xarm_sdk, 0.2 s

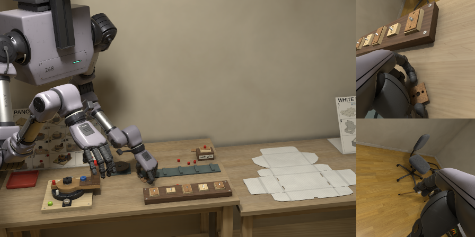R 488 -203 1243, 0 0 -100, 100 0 0, 96, tips 15 -12 123, 26 105 124, 5 106 125, -16 106 122, -40 102 103. L 168 299 842, -13 11 -99, -99 2 14, 22, tips 16 -20 109, 23 -72 109, 5 -44 74, -11 -40 66, -27 -38 59. Base. Camera 1451 -933 1879, -61 69 -38, 76 65 -2
right.set_servo_cartesian([488.0, -203.1, 1242.6, 179.9, 0.0, 90.0])
right.set_gripper_position(850)
right.move_thumb(15.0, -12.0, 123.1)
right.move_index(25.9, 105.4, 124.4)
right.move_middle(5.0, 106.2, 125.3)
right.move_ring(-16.1, 106.2, 121.7)
right.move_little(-39.7, 102.0, 103.2)
left.set_servo_cartesian([167.6, 298.7, 841.6, 172.2, 6.0, -91.9])
left.set_gripper_position(199)
left.move_thumb(15.7, -20.4, 108.6)
left.move_index(23.2, -72.1, 109.1)
left.move_middle(5.0, -43.6, 74.4)
left.move_ring(-11.3, -40.0, 66.0)
left.move_little(-27.0, -37.6, 59.5)
base.move(0.0, 0.0, 0.0)

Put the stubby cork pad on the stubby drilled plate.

right.set_servo_cartesian([488.0, -203.2, 1242.6, 179.9, 0.0, 90.0])
left.set_servo_cartesian([167.0, 298.6, 839.9, 172.1, 5.9, -91.9])
left.set_gripper_position(130)
left.move_thumb(15.7, -26.4, 108.6)
left.move_index(23.2, -67.3, 109.2)
left.move_middle(5.0, -43.7, 74.9)
left.move_ring(-11.3, -39.8, 66.3)
left.move_little(-27.0, -37.6, 59.8)
base.move(0.0, -0.1, 0.0)
